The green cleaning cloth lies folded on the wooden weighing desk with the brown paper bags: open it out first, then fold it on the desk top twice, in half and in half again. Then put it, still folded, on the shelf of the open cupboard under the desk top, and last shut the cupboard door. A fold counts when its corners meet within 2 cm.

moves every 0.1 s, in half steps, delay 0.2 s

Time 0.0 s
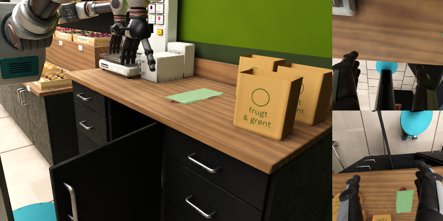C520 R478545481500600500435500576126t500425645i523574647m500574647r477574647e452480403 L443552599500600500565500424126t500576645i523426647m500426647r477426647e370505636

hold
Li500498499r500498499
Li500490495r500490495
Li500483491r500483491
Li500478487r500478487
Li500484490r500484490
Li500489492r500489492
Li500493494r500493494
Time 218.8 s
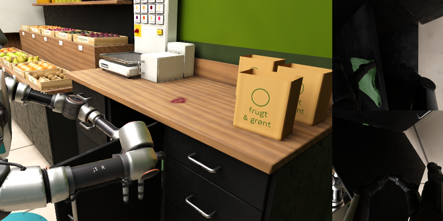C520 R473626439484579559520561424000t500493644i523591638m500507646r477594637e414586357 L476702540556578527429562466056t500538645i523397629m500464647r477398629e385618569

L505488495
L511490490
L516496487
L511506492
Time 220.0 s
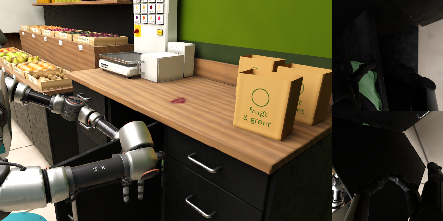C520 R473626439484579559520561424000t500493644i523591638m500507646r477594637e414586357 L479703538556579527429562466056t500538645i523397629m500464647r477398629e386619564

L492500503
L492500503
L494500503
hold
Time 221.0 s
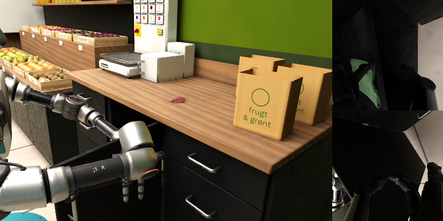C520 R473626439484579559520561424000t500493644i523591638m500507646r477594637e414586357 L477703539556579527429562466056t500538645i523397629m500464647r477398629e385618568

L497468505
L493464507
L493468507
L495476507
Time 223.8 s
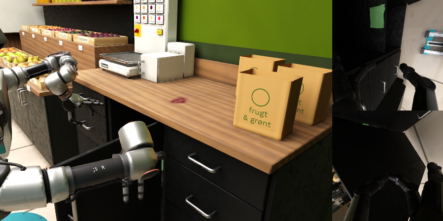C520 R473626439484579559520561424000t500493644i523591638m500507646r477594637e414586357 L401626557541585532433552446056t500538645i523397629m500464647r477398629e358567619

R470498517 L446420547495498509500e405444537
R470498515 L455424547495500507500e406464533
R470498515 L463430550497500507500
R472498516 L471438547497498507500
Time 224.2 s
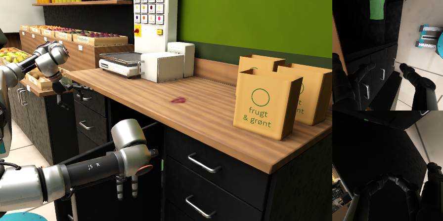C520 R467626442484579559520561424000t500493644i523591638m500507646r477594637e412586355 L387608565536589529432546443056t500538645i523397629m500464647r477398629e340555627

R474498516 L476446538
R476500514 L482456529498500502500
R479500509 L485468523498500502500
R491500505502500500500 L492484513
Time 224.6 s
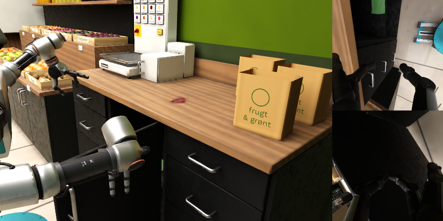C520 R461625446484579559520561424000t500493644i523591638m500507646r477594637e409586354 L380594575533591527431542441056t500538645i523397629m500464647r477398629e324553633

R498500502 L499496504
hold
hold
R486500512500502502500
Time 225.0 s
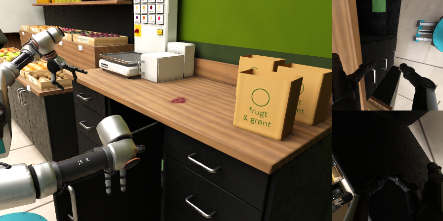C520 R458625447484579560521562424000t500493644i523591638m500507646r477594637e408585353 L378590578532591526430541441056t500538645i523397629m500464647r477398629e319553634

R469500525502506502500
R455500539502508500500
R443500551502510500500t500503498i500501499m500494497r500503498
R436500560504514501500t500502499i500499500m500496498r500502498
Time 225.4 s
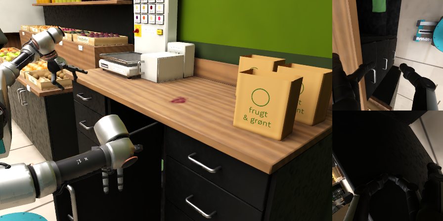C520 R455625450485578561518562424000t500493644i523591638m500507646r477594637e407585353 L378590578532591526430541441056t500538645i523397629m500464647r477398629e319553634

R437500566506518501500i500499500
R444500571508520501500i500500501m500497499
R449500575508520501500t500501499i500501500r500497502
R453500578506520501500r500496503
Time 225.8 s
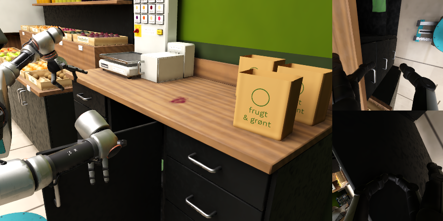C520 R442625463492576564510564424000t500493644i523590638m500507646r477595636e407585353 L378590578532591526430541441056t500538645i523397629m500464647r477398629e319553634

R458500583506520501500i500503497
R464500584506520501500r500497502
R471498587508520499500e586504572 Le500500500
R479500588506520499500i500507495e592496587
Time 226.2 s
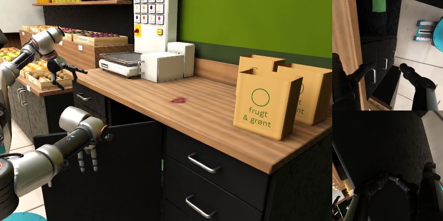C520 R431625481502573568498568427000t500493644i523588640m500508646r477592637e417587359 L378590578532591526430541441056t500538645i523397629m500464647r477398629e319553634

R485500589506520499500
R490500591506522499500i500505496
R496500590506522499500
R504500590506522499500
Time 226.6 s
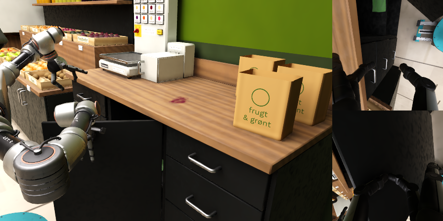C520 R427625500513569571488572432000t500493643i523593637m500507646r477590639e437587378 L378590578532591526430541441056t500538645i523397629m500464647r477398629e320553634

R510500590506522499500t500502500e551506624
R518500588506520497500e538502618
R524502587506522497500 Le496498499
R530500587506522497500
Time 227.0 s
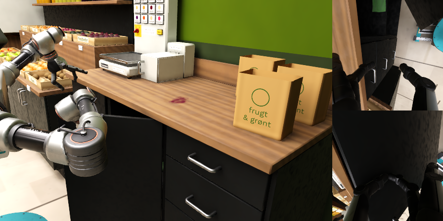C520 R427625521525566571478575438000t500493643i523592638m500507646r477590639e452588406 L378590578532591526430541441056t500538645i523397629m500464647r477398629e320553634

R535500582506520497500
R538504573504520497500
R538502565504518497500
R535502553504516497500
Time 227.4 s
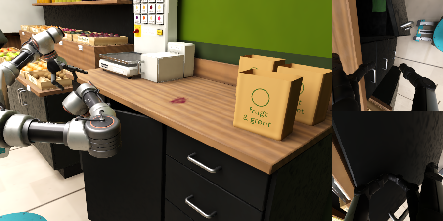C520 R434625540537562569471579445000t500493644i523592638m500508646r477590639e456590429 L378590578532591526430541441056t500538645i523397629m500464647r477398629e319553634

R531502542504514497500
R525502529502510498500
R519502519502506498500
R519500515502506498500
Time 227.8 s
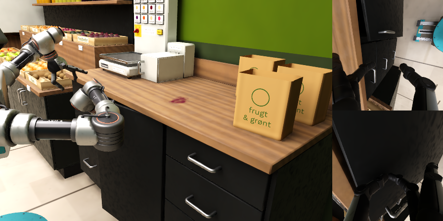C520 R441625553546559566466581452000t500493644i523592638m500508646r477590639e456592442 L378590578532591526430541441056t500538645i523397629m500464647r477398629e319553634

R517500516500506500500
R517500518500506500500
R517500518502506498500
R513500516e498494514
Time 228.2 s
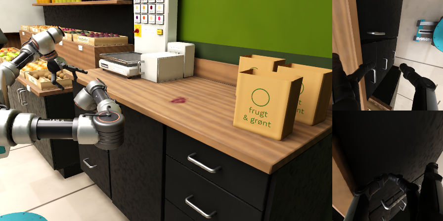C520 R446625557549559564464581454000t500493644i523592638m500508646r477590639e456592446 L378590578532591526430541441056t500538645i523397629m500464647r477398629e319553634

R512502512502502500500
R507500505502502500500
hold
R502498502
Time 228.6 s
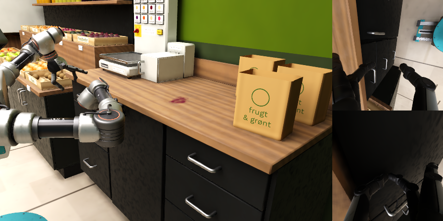C520 R449626561552557563464582456000t500494644i523592638m500508646r477590639e456592449 L378590578532591526430541441056t500538645i523397629m500464647r477398629e319553634

hold
R500496498t500500499
R490492487t500497500i500507494m500499499r500503498
R478484473t500494500i500507495m500503500r500509494
R467478458t500486501m500511501r500512491
